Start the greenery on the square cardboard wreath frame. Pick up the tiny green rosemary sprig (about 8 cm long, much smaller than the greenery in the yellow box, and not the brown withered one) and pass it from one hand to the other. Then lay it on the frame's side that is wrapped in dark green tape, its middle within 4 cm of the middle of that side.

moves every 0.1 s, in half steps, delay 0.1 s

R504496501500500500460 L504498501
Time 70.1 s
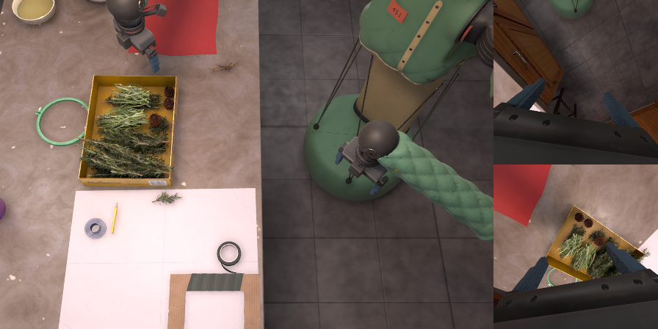C566 R431777450500600500572500430110e461765565 L577791368501600501572500430110e687777322

R509502486498504502460e496494481
R519510461495510505460e495478478
R531516435492516510460e493472468
R539520416489520514476e491490447
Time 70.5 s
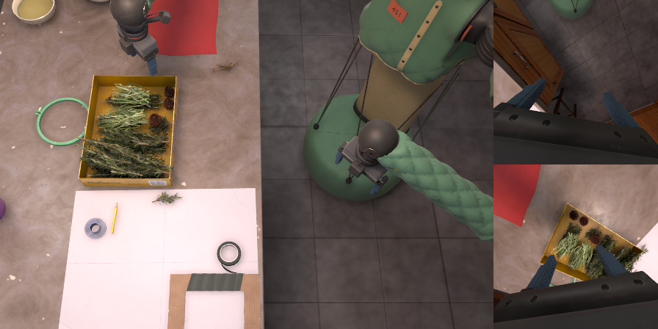C566 R434780441496600497566500425058e460761562 L577791368501600501572500430110e687777322

R545524407488522516500e491508430
R545530405489524514500
R545528405488524516500
R543528407490522516500 L502496500
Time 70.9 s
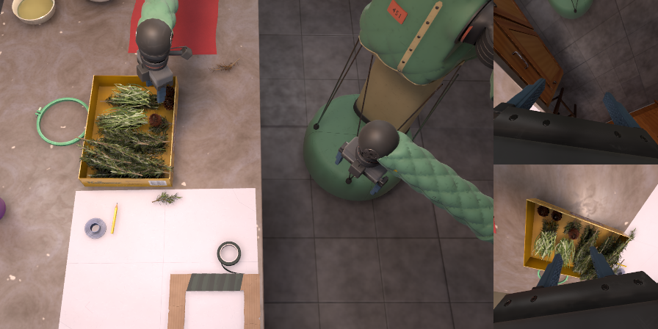C566 R443787420484598491552500414052e459763549 L577791368501600501572500430110e687777322

R543528407490522516500
R542526409490524516500
R542526411492524519500
R540528409494522519500
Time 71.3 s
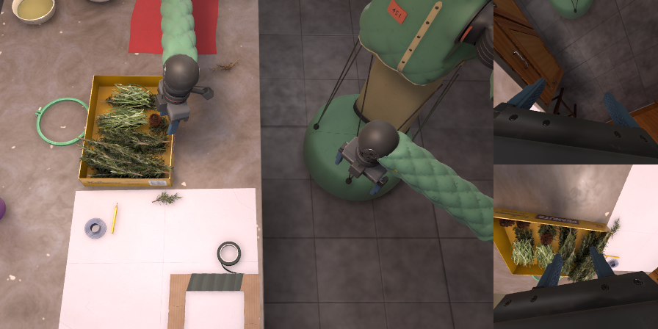C566 R452794400469595489536500407052e459766530 L577791368501600501572500430110e687777322

R536530410494522517500
R533534407494522517500
R527538412494522519500
R529540412496522518500
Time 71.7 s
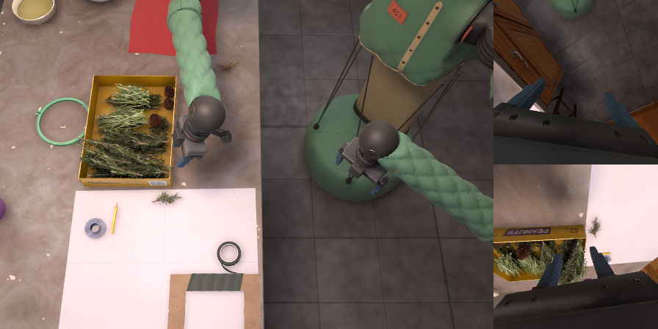C566 R459802379455589492519500402052e463769508 L577791368501600501572500430110e687777322

R521548421497520516500
R505556438497516514500
R492558461498510510500
R483546486 L499496506
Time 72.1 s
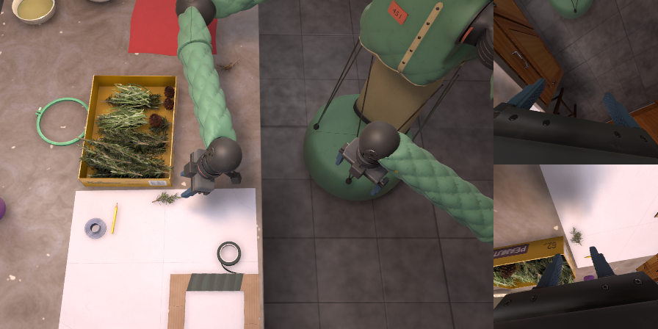C566 R461814364446584497506500400052e469774492 L577791367501600501572500430110e687777322

R481524502
R490506506500500500500
hold
R502498502
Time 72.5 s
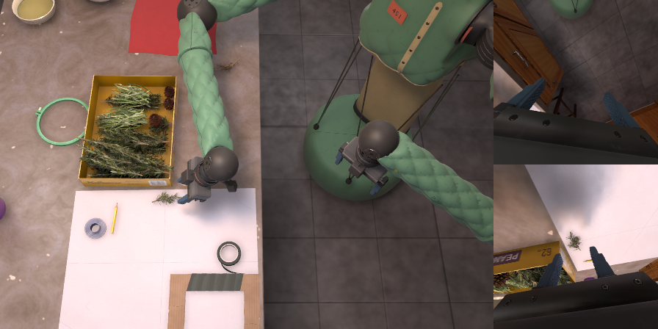C566 R459818364446584497506500400052e469775492 L577791368501600501572500430110e687777322

hold
L500498502
hold
R499494506
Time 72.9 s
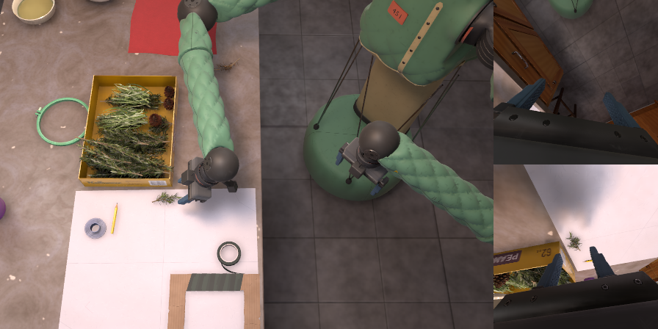C566 R459818364446584497506500400052e469775492 L577791368501600501572500430110e687777322

hold
R501496506
R501498504
hold
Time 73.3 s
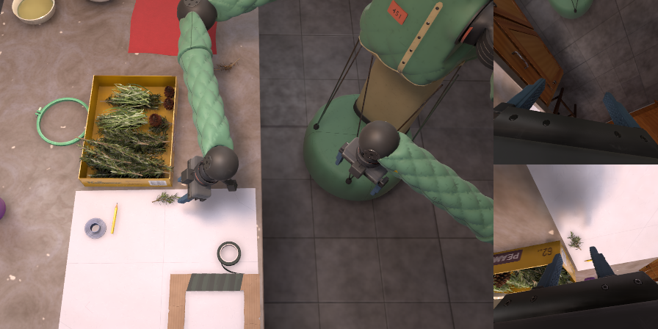C566 R458817365446584497506500400052e469775492 L577791368501600501572500430110e687777322

R500498502500500500487
R495510505499496506500
R488524508500492510500
R478538507500490510500
R472544504498490510500e505532503
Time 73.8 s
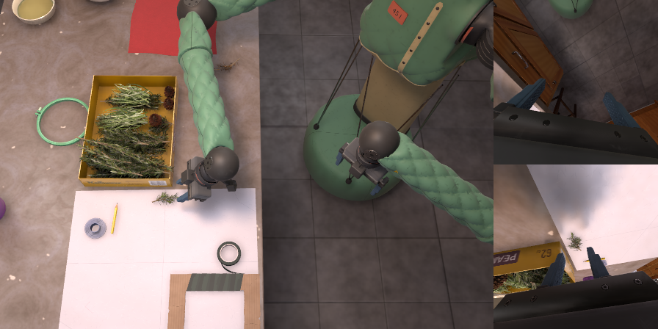C566 R456821365442581495510501401039e468776495 L577791368501600501572500430110e687777322

R473542502499494506500e507528497
R475534501499498504500e508522493
R481522502
R487516503
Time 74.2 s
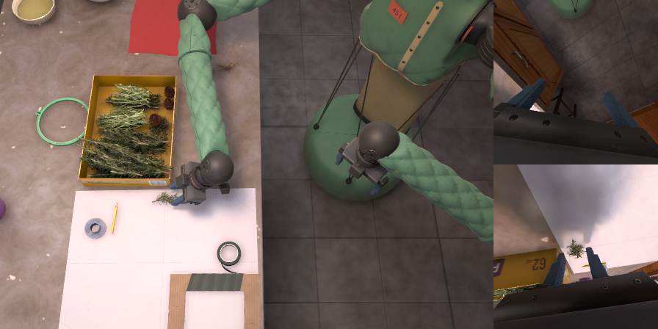C566 R451831365439579492514501401039e468780496 L577791368501600501572500430110e687777322

R493506503
hold
R500496502
R499496504500500500461
hold
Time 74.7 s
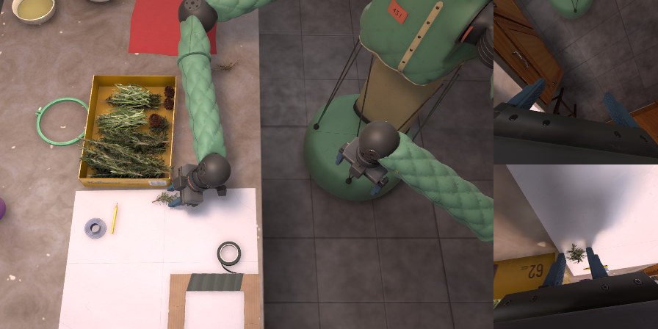C566 R449832365439579492514501401039e469781496 L577791368501600501572500430110e687777322

hold
hold
hold
hold
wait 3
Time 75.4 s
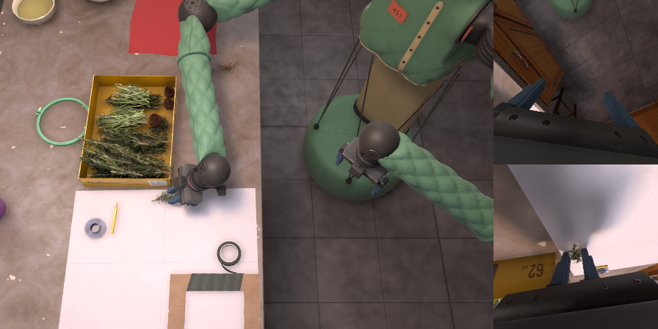C566 R449832365439579492514501401021e468781496 L577791368501600501572500430110e687777322

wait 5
R502496500
hold
hold
hold
R502470502 L484496499502496498460e484486497
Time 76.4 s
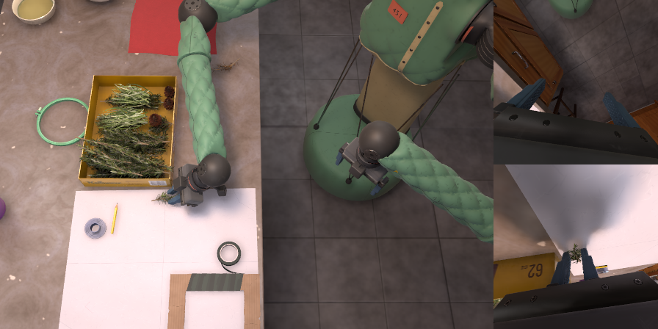C566 R449832365439579492514501401021e469781496 L577791368501600501572500430110e687777322

R503442503500496500500 L465494490503492497460e471468494
R510420500500486500500 L448494485505488495460e459452493
R519414496498478500500 L434494482508484493460e450444493
R529422490498470498500 L427490478508480493480e442440495
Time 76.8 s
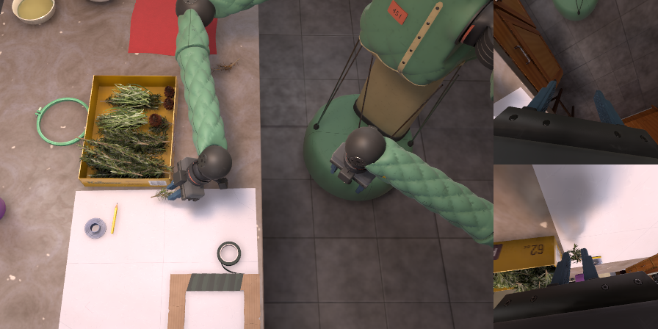C566 R452817364440578486523500403021e466774498 L566790364504600505578500437070e679766320

R534448487500464498500 L425490477508480493500e439444499
R536464487500462500500 L426492476510480494500e432468503
R535474489500462500500 L424492473509480496500e427492507
R537486490500462500500 L424496473509482496500e426504508
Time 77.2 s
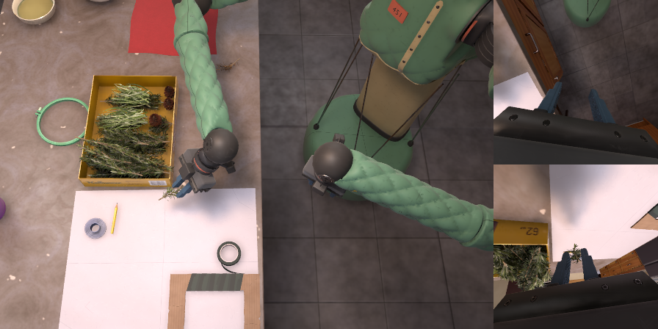C566 R459809361446579470549501413021e465769502 L550789357508599513586500450052e666757321

R536486487500462500500 L426492474509482496500
R535484489498462500500 L424490473509480496500
R537488490498464500500 L424492475511480496500
R536488487500462500500 L421492477511480496500
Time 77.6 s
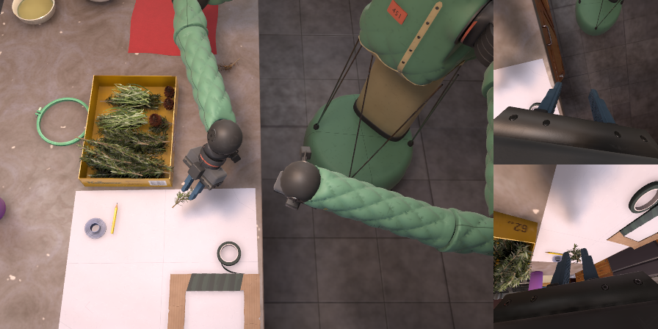C566 R468806358458579455574501433021e463769506 L530788350509597524594500465052e652757323

R536488487500462498500 L423494477509480498500
R537488488500462498500 L422494475509480498500
R537490488500464500500 L426492476511482498500e418504527
R538490486500464500500 L427494476511482498500e420500530
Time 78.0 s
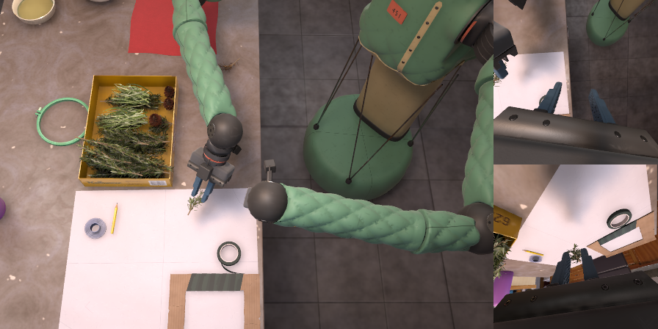C566 R475805355471579446589501454021e463768508 L515787345508594532597500477052e636757327

R540490486500462500500 L427494476510480500500
R540490486500462500500 L427494476510480500500
R539488488498462500500 L430492474510480500500
R537490490500464498500 L438494476508482500500
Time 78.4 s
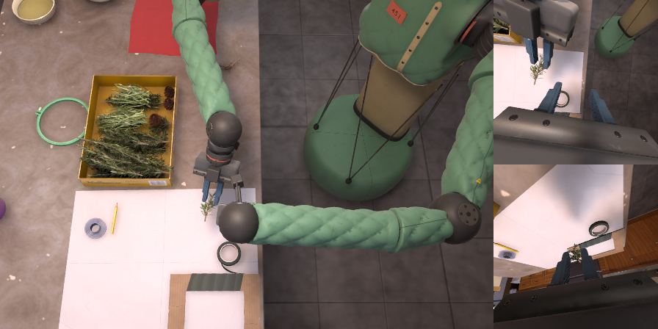C566 R483803352488579440598501481021e463768509 L498786339503591542600500492052e621757334

R531490490500468500500 L449494481508486500500
R526490491500476500500 L462494486506490501500
R520492494500484500500 L477496491502492502500
R513494497 L491496496
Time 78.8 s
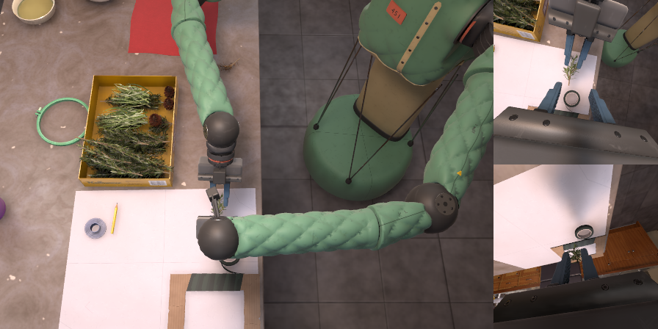C566 R488802350499579439600501500021e463768508 L489786335500589546600500501052e613756338

R506496499500496500500
L504498501500500500500
L504498501
hold
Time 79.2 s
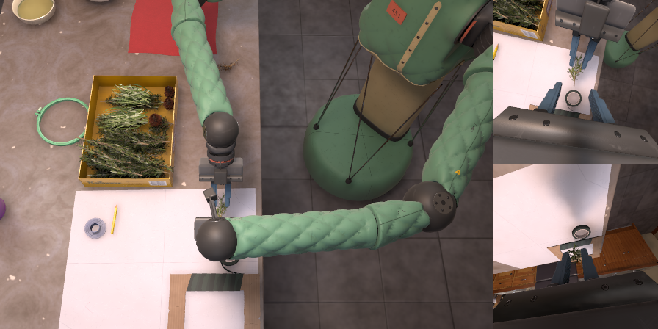C566 R489802350501579439600500501021e463768508 L488786335500589546600500501052e612756339

hold
R504496501 L504494501
R506496499 L506492501
hold
hold
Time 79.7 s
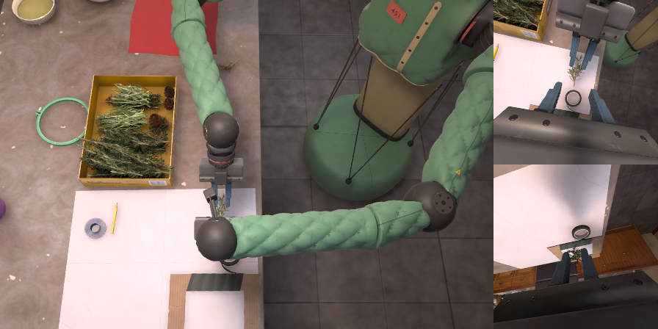C566 R489802350500579439600500501021e463768507 L488785335500589546600500501052e612756338

hold
L504516511e479510512
L506534520e484522509
L505544524e484530509
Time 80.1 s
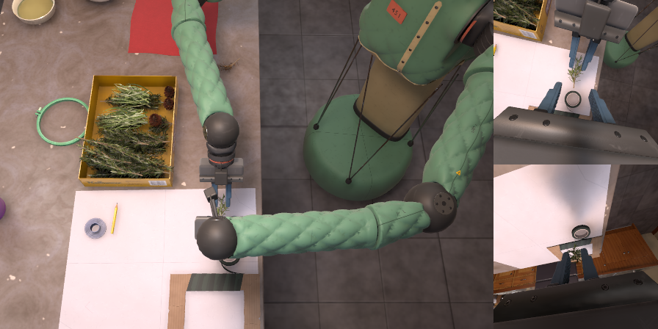C566 R489802350500579439600500501021e463767507 L489789337500589546600500501052e613758338

L503546525502500500500e483532511
L501542523
L502534519
L503524515
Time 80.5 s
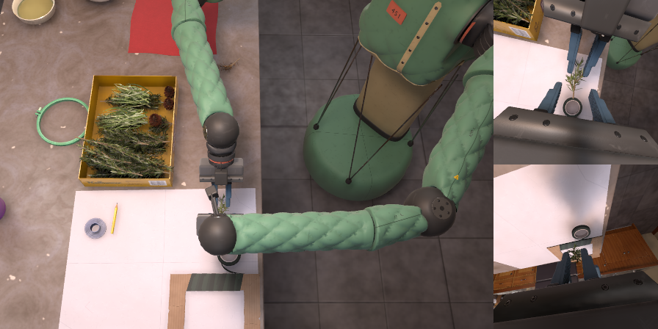C566 R489802350500579439600500501021e463768507 L488799342500589546600500501052e614763337

L504518511
L505508507
hold
hold
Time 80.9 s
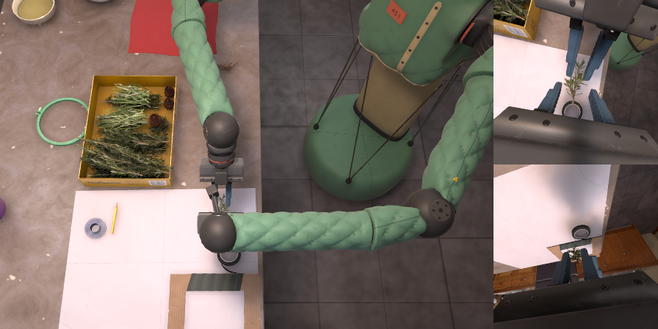C566 R489802350500579439600500501021e463768507 L489802343500589546600500501052e615765337

L502496500500500500460
L502496500500500500460
L504496501500500500460
L504496501500500500460
L504496501500500500471
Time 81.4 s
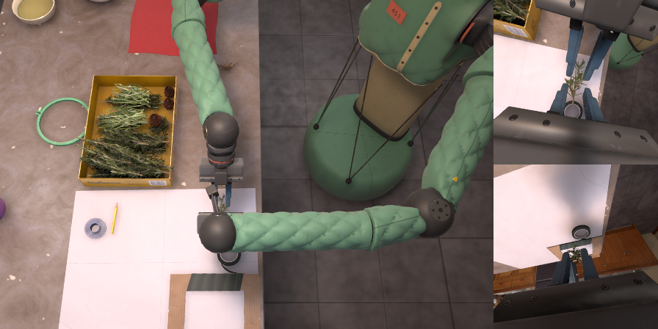C566 R489802350501579439600500502021e463768507 L488802343500589546600500501021e615765337

hold
L504498501
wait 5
R502496500500502500531
hold
hold
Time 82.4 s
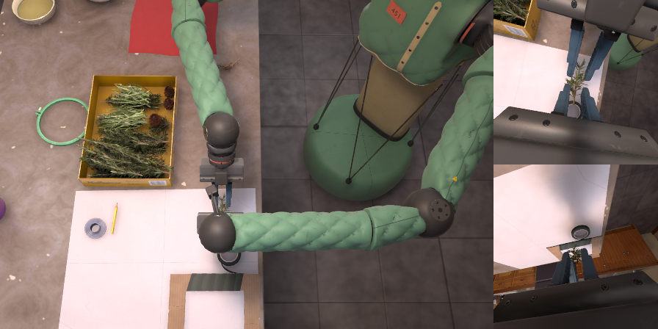C566 R489802350501579439600500501035e463768507 L488802343500589546600499501021e615765338

hold
hold
hold
R502486509 L503494488
R501468525 L504492464500496500500
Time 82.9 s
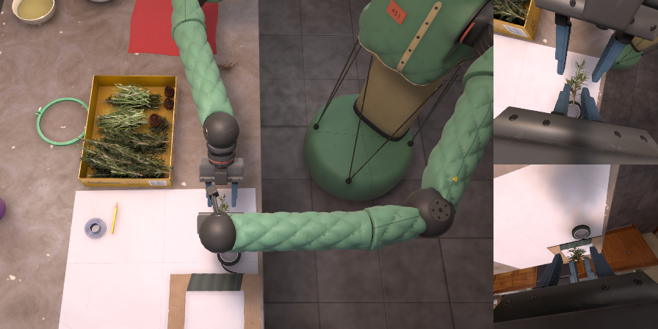C566 R489802350500579439600500501052e463767508 L488802343500589546600499501021e614765338

R495448542 L504494452500488500500
R485434560 L507498450500474500500
R472432570 L507500459500466502500
R463436568 L506502464500464502500e507502495
